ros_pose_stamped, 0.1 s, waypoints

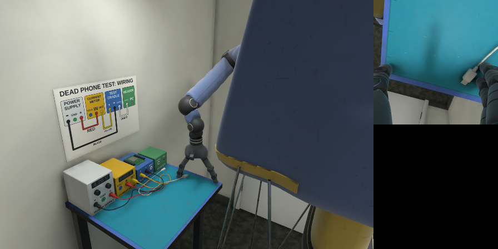R 435 -208 26, -5 -1 -100, 97 24 -5, 152, tips 0 -92 177, 15 91 178, -15 91 178. Camera -67 614 660, 53 -77 -35, -82 -57 1
pose: {position: {x: 0.4352, y: -0.2079, z: 0.0265}, orientation: {x: -0.615, y: -0.788, z: 0.020, w: 0.016}}
gripper: {position: 0.1523}
thumb: {thumb_x: 0.0000, thumb_y: -0.0923, thumb_z: 0.1766}
index: {index_x: 0.0152, index_y: 0.0910, index_z: 0.1782}
middle: {middle_x: -0.0152, middle_y: 0.0907, middle_z: 0.1782}

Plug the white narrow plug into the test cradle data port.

pose: {position: {x: 0.4475, y: -0.1993, z: 0.0415}, orientation: {x: -0.621, y: -0.784, z: 0.019, w: 0.015}}
thumb: {thumb_x: 0.0000, thumb_y: -0.0921, thumb_z: 0.1772}
index: {index_x: 0.0152, index_y: 0.0908, index_z: 0.1783}
